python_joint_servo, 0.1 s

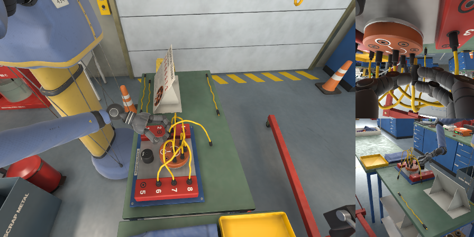R joints 46 64 -109 125 61 -47 -41, 656 -327 159, 91 1 -42, 1 100 3, 7, tips 0 -16 160, 15 14 161, -15 11 160. Torso joints 940. Base. Camera 794 -788 808, -13 65 -75, 98 18 -1
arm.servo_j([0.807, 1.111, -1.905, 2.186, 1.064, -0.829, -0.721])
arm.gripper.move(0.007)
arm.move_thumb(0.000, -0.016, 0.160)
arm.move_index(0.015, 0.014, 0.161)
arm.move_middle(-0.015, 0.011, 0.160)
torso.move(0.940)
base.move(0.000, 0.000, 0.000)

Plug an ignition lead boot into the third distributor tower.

arm.servo_j([0.792, 1.078, -1.891, 2.135, 1.090, -0.832, -0.720])
arm.gripper.move(0.000)
arm.move_thumb(0.000, 0.003, 0.146)
arm.move_index(0.015, -0.004, 0.151)
arm.move_middle(-0.015, -0.002, 0.152)
